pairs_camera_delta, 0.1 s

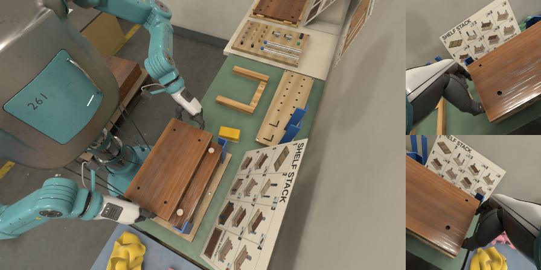R -180 210 602, 17 25 95, 89 38 -25, 49, tips 9 4 124, 12 92 125, 6 43 72. L -44 -36 717, -4 63 78, -90 -36 24, 47, tips 9 -5 124, 12 -90 125, 6 -44 73. Base. Camera 808, -6 -45 -89

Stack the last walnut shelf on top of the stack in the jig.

R: position x=+7 y=-2 z=+2 rotation rx=+0.6 ry=+0.1 rz=-1.0 grip=-1 thumb thumb_x=+6 thumb_y=-1 thumb_z=+1 index index_x=+4 index_y=-1 index_z=+1 middle middle_x=+0 middle_y=+0 middle_z=+0 | L: position x=+0 y=+10 z=-4 rotation rx=-0.8 ry=+0.2 rz=+1.0 grip=-1 thumb thumb_x=+6 thumb_y=+0 thumb_z=+0 index index_x=+4 index_y=+2 index_z=+1 middle middle_x=+0 middle_y=+0 middle_z=+0
